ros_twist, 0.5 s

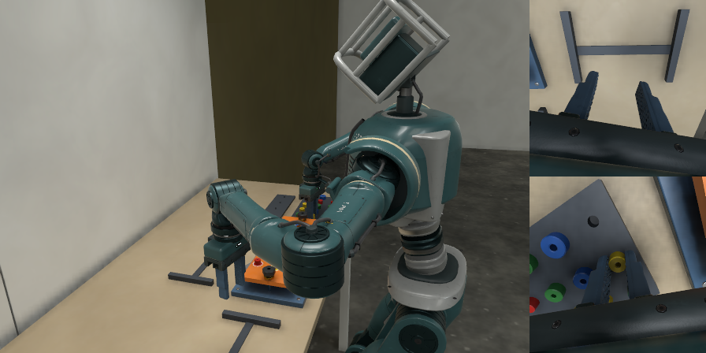R 373 -315 32, 0 1 -100, 15 99 1, 19. L 304 366 167, 0 -1 -100, 12 99 0, 47. Base. Camera -129 1049 699, 42 -84 -34, -90 -44 -4

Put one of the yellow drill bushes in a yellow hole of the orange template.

right_twist: {linear: {x: -0.002, y: 0.006, z: 0.087}, angular: {x: 0.00, y: 0.00, z: 0.00}}
right_gripper: {position: 0.009}
left_twist: {linear: {x: 0.000, y: 0.000, z: 0.000}, angular: {x: 0.00, y: 0.00, z: 0.00}}
left_gripper: {position: 0.047}
cmd_vel: {linear: {x: 0.000, y: 0.000}, angular: {z: 0.000}}
